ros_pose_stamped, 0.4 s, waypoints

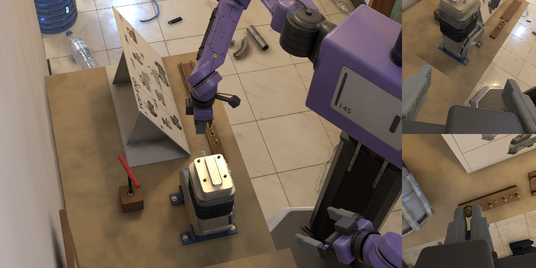R 237 -407 148, 0 0 -100, -69 -72 0, 9. L 394 63 365, -10 -80 -59, -99 13 0, 94. Base. Camera 1100 268 1592, -47 -37 -80, -66 75 5
right_pose: {position: {x: 0.2371, y: -0.4070, z: 0.1483}, orientation: {x: -0.928, y: 0.372, z: 0.000, w: 0.000}}
right_gripper: {position: 0.0094}
left_pose: {position: {x: 0.3944, y: 0.0631, z: 0.3645}, orientation: {x: 0.588, y: -0.670, z: 0.299, w: 0.340}}
left_gripper: {position: 0.0940}
base: {forward: 0.0000, left: 0.0000, turn_left: 0.000}

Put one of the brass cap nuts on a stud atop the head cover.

right_pose: {position: {x: 0.3076, y: -0.4069, z: 0.2852}, orientation: {x: -0.935, y: 0.356, z: -0.001, w: 0.000}}
right_gripper: {position: 0.0083}
left_pose: {position: {x: 0.3946, y: 0.0634, z: 0.3647}, orientation: {x: 0.588, y: -0.670, z: 0.299, w: 0.340}}
base: {forward: -0.0001, left: 0.0000, turn_left: 0.000}
